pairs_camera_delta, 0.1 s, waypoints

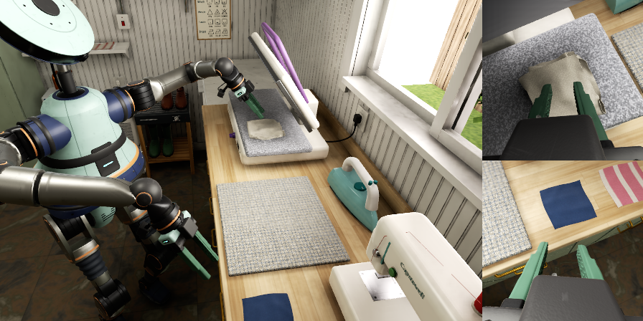R -75 244 739, 55 77 34, -31 56 -77, 40. L 77 -186 1240, 60 65 46, -12 65 -75, 30. Camera 1662, 1 -81 -58

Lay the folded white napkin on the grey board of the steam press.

R: position x=+0 y=+0 z=+0 rotation rx=-0.2 ry=-0.3 rz=+0.0 | L: position x=-50 y=-54 z=+40 rotation rx=-2.9 ry=+2.8 rz=+3.0 grip=+10
